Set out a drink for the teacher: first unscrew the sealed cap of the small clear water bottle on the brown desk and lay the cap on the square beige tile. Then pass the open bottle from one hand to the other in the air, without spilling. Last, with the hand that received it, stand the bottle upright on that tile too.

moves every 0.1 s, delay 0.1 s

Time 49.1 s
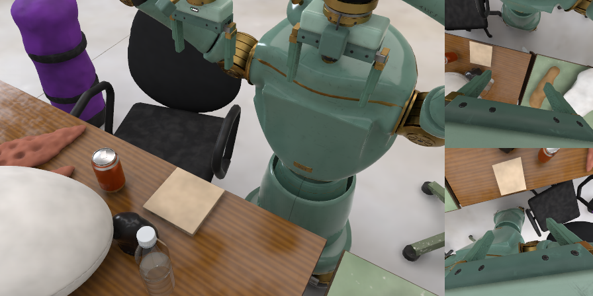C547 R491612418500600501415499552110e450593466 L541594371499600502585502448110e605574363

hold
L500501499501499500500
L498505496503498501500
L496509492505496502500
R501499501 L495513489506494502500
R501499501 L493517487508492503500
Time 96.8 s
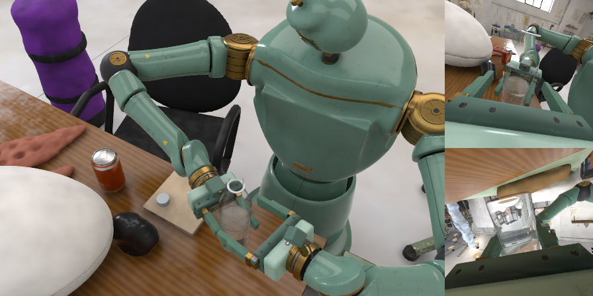C547 R510667345552507415586499552062e437636444 L511654347428516568569501572101e615667329

R494499511 L519489488
R491499514 L519487489499500500505
R488500516e495502523 L519485489
R487500519 L519484490
R484500522 L517484492
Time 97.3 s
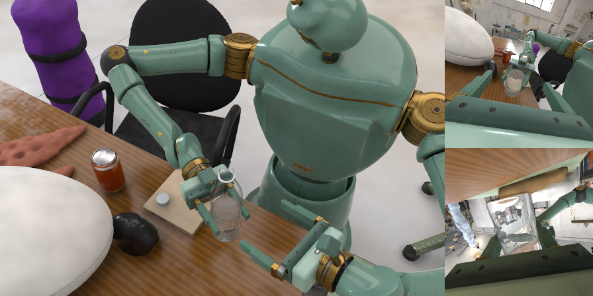C547 R504667353552507415586500552062e435638455 L521647340428517568569501573106e623663328

R482501524 L514487493500500500504
R483500525 L510490495
R485500524 L507492497
R486501523
R487502521 L501498500
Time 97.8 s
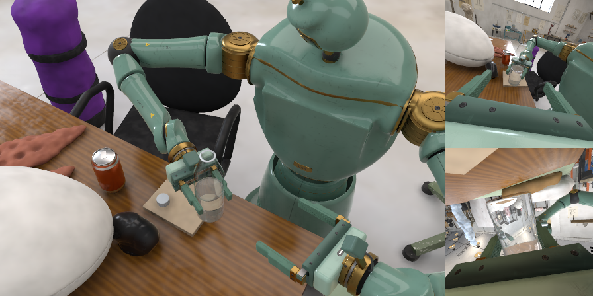C547 R495668366551508415586499552062e435645476 L526642337428517568569501573110e626660328

R489502519
R490501517
R491502516
R492503515
R492504514
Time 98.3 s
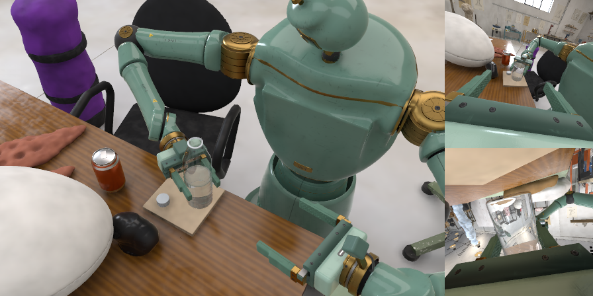C547 R490670375551507415586499552062e437643486 L526642337428517568569501573110e626660328

R493505512
R494506510
R495508508
R497508506
R498507504
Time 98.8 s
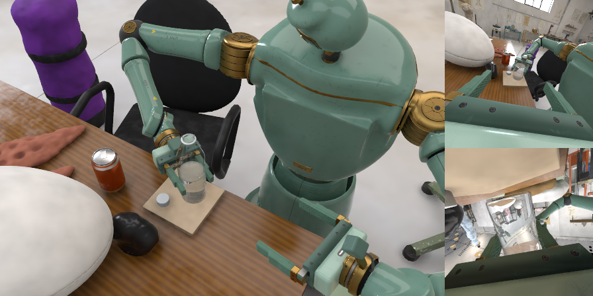C547 R486674381552507415586499552062e439643493 L526642337428517568569501573110e626660328

R499506502
R499505501
R500503500
R501501500
R501500501
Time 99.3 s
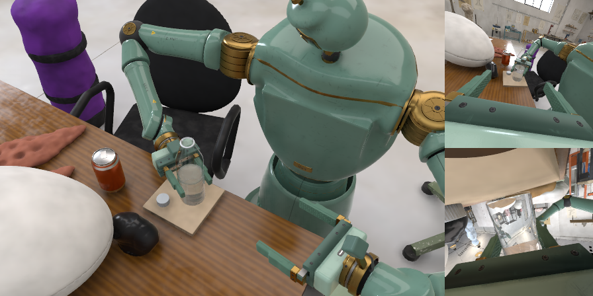C547 R486677381552507415586499552062e439643493 L526642337428517568569501573110e626660328

hold
hold
hold
R501500500
R501501500
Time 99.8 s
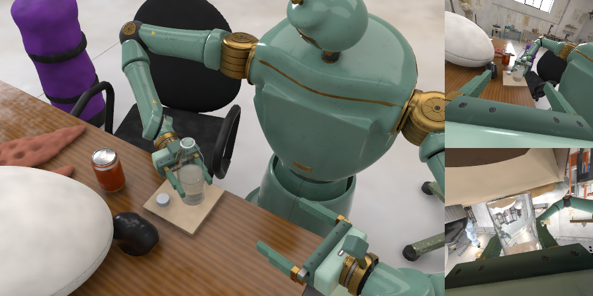C547 R486677381552507415586499552062e439643493 L526642337428517568569501573110e626660328

R501502500
R501501501
R501501501
hold
hold
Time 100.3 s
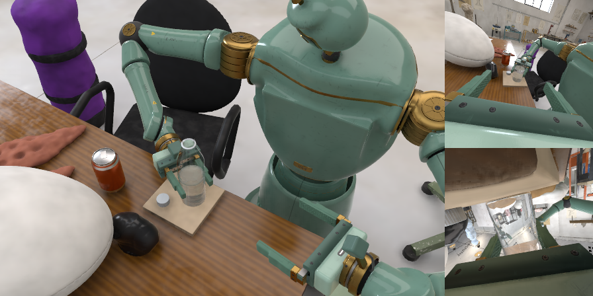C547 R486678381552507415586500552062e439643492 L526642337428517568569501573110e626660328

R500501500500500499514
R500501500500500499505
hold
R501500501
R501500501500500500539
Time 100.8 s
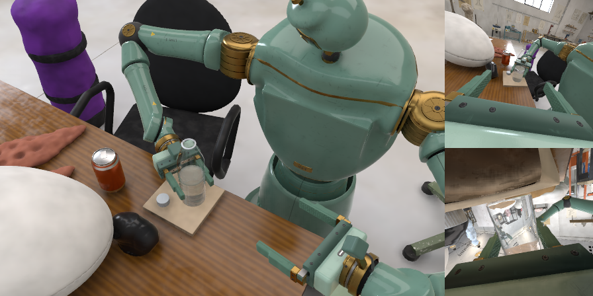C547 R486678381552507415586499552067e439643492 L526642337428517568569501573110e626660328

hold
hold
hold
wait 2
R498499504500500500504
R495499508
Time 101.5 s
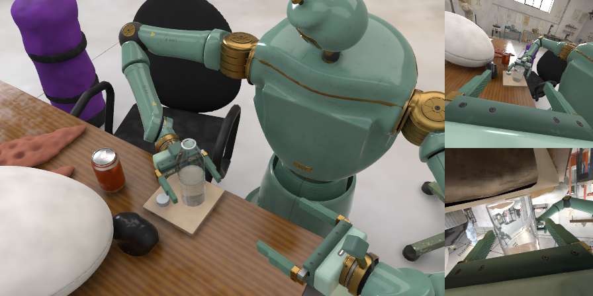C547 R486678381552507415586499552106e439643492 L526642337428517568569501573110e626660328

R493498513
R492496516
R490494518
R488492518
R489489517e513498523
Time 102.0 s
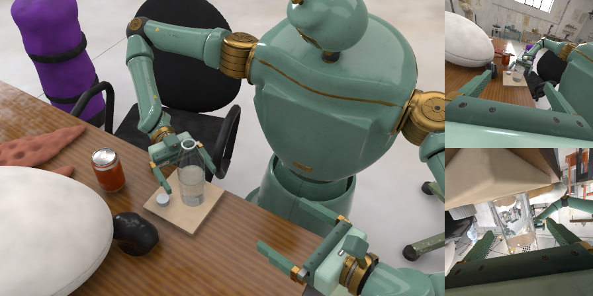C547 R481676389552507415586499552110e445645505 L526642337428517568569501573110e626660328

R491486516
R492483514
R493482511
R494476508
R495470507
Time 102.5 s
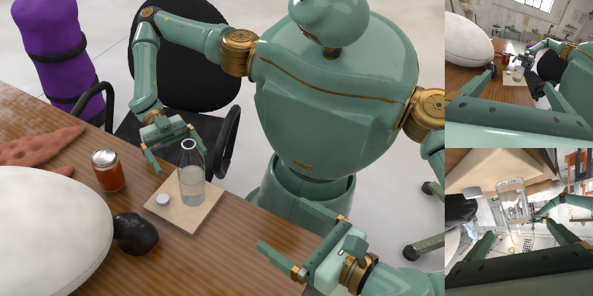C547 R476668397552507415586499552110e451640514 L526642337428517568569501573110e626659328

R496466505
R495463504
R495459503
R496455502
R496458501e507479502
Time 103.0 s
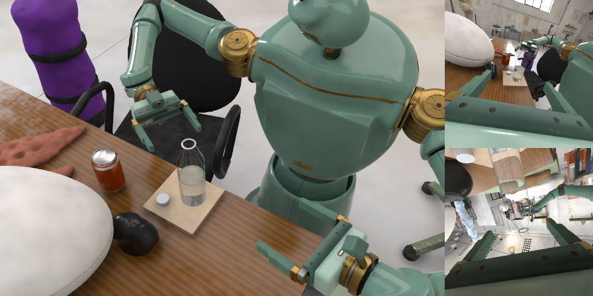C547 R474648399552508415586499552110e455630518 L526642337428517568569501573110e626659328

R497463500
R499471499e505482500
R499477502
R499488502 L501499502
R500496500
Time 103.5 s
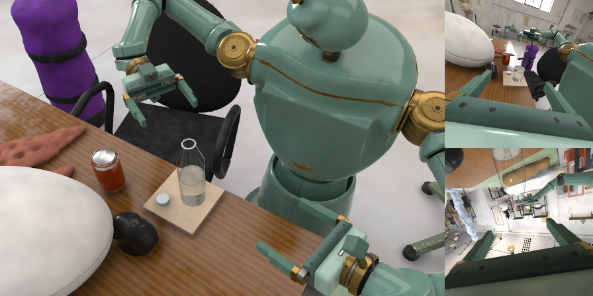C547 R473632400552508415586499552110e457622518 L526642337428517568569501573110e626660328

hold
hold
hold
hold
hold
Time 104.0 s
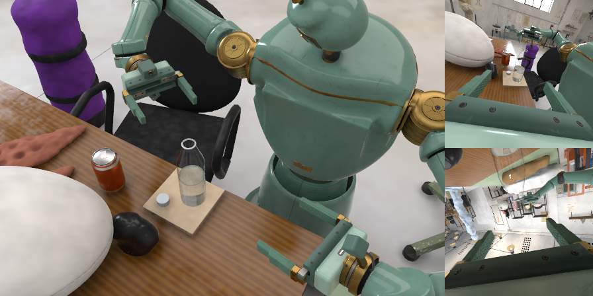C547 R473632400552507415586499552110e457622518 L526642337428517568569501573110e626660328

hold
hold
hold
hold
hold
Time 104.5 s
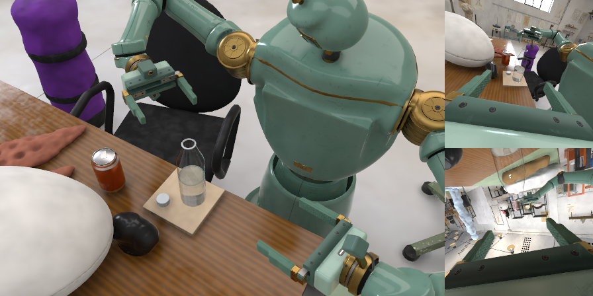C547 R473632399552507415586499552110e457622518 L526642337428517568569501573110e626660328

done
